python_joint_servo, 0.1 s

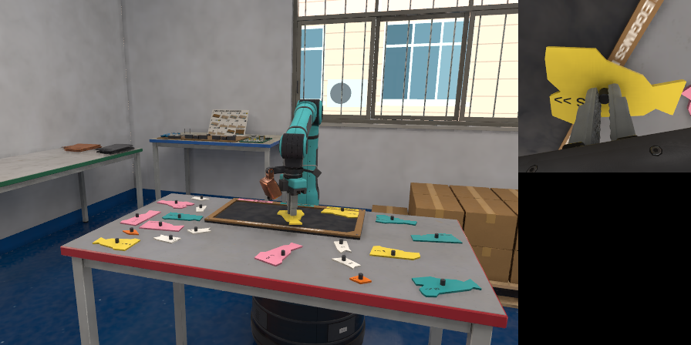R joints -6 -2 105 0 77 55, 629 55 71, 0 -1 -100, 76 65 0, 10. Base. Camera 1852 340 477, -93 -31 -21, -31 95 0
arm.servo_j([-0.098, -0.038, 1.836, -0.007, 1.336, 0.961])
arm.gripper.move(0.010)
base.move(0.000, 0.000, 0.000)

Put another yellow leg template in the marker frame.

arm.servo_j([-0.219, -0.137, 1.940, 0.002, 1.336, 0.539])
arm.gripper.move(0.000)
